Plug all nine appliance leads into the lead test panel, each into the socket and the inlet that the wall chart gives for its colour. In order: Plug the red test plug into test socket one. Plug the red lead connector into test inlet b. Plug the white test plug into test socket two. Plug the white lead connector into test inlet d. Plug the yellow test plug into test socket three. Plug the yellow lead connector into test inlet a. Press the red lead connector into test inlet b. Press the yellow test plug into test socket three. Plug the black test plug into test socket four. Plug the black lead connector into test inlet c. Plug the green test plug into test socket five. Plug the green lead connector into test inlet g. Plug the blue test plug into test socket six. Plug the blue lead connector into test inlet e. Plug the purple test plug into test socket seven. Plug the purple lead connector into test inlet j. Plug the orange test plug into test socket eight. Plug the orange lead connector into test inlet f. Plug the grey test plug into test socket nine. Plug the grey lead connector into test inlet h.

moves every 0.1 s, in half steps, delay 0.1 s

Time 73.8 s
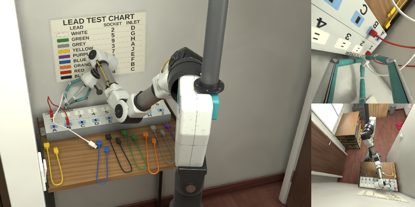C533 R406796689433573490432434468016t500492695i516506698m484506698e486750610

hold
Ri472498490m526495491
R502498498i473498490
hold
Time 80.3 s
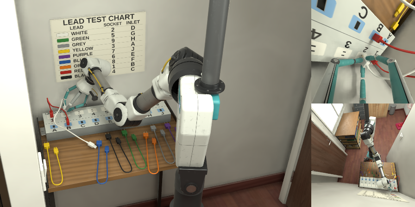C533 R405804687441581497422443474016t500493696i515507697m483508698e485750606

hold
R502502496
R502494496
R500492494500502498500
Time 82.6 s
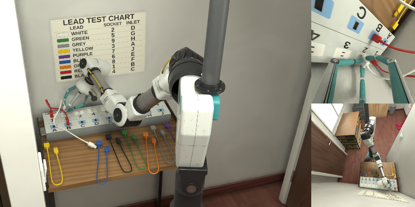C533 R405804687442581497421443475015t500494694i515506697m482507698e485750605

R506496500498504502500i478492493m524492492e494496500
R508498500498504504500
R508502498i477494492
hold
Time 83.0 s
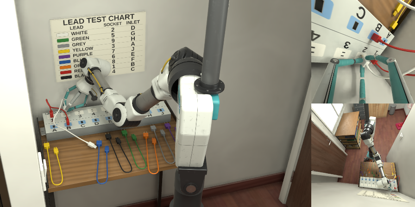C533 R405804687441581497422442477015t500493695i515506698m483506698e484750605

R504504498m524493492
R502506498
R502508498
R502510498m525493492
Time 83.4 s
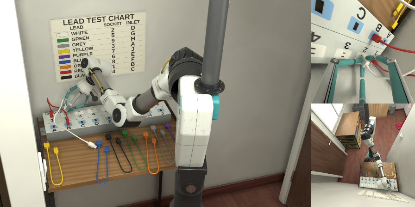C533 R405804687440580498422442478015t500494695i515506698m483507698e484750604

hold
R504510498
Rt500501500m525492491
hold
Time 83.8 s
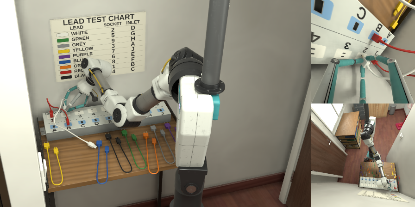C533 R405804687440580498422441477014t500495694i515507698m483508698e484750604

Rm526492491
hold
hold
R502500498
R500494498
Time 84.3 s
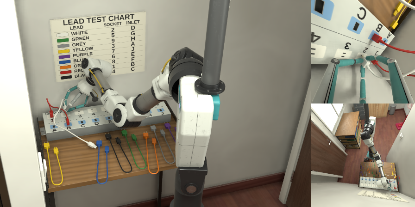C533 R406804687440580498422441477015t500495694i515508698m483508698e485751605

R496492498500500494500i476492491m526493491
R494492496500500492500
R494496496i475493491
R498498496500500496500
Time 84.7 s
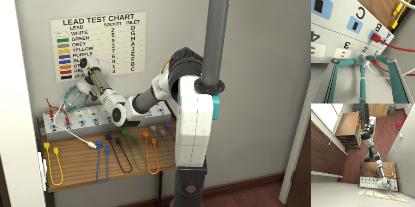C533 R405804687442581497421443478015t500494695i515506698m483508698e484750605

R500502498i474494491
R502504498
R502506498t500501500i474495491
R502508498m526493491
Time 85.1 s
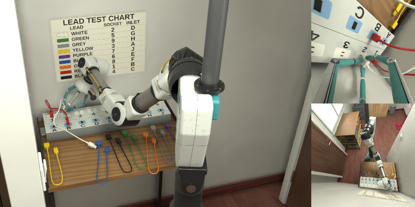C533 R405804687443582497420444478015t500494695i515506698m483508698e483749605

R502510498i475495491
R502512498
hold
hold
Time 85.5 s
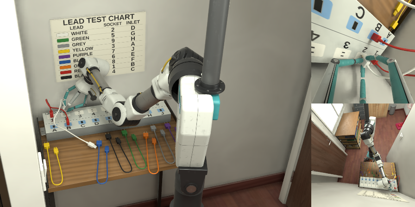C533 R405804687443582497420444478015t500494695i515507698m483508698e484749605

hold
R500504498i475495491
R500496496
R502494498498494500500
